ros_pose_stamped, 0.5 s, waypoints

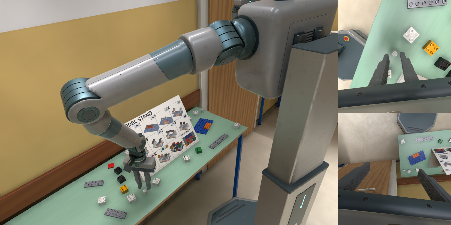R 454 -257 567, 0 0 -100, 0 100 0, 128. L 242 513 47, 0 0 -100, 66 75 0, 30. Base. Camera -449 701 853, 76 -39 -52, -49 -87 -8
right_pose: {position: {x: 0.4542, y: -0.2565, z: 0.5670}, orientation: {x: 0.000, y: -1.000, z: 0.000, w: 0.001}}
right_gripper: {position: 0.1280}
left_pose: {position: {x: 0.2422, y: 0.5132, z: 0.0466}, orientation: {x: -0.353, y: -0.936, z: 0.002, w: 0.000}}
left_gripper: {position: 0.0300}
base: {forward: 0.0000, left: 0.0000, turn_left: 0.000}

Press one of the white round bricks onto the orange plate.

right_pose: {position: {x: 0.4540, y: -0.2572, z: 0.5669}, orientation: {x: 0.000, y: -1.000, z: 0.000, w: 0.000}}
left_pose: {position: {x: 0.2397, y: 0.5169, z: 0.0406}, orientation: {x: -0.359, y: -0.934, z: 0.000, w: 0.000}}
base: {forward: -0.0002, left: 0.0002, turn_left: 0.000}
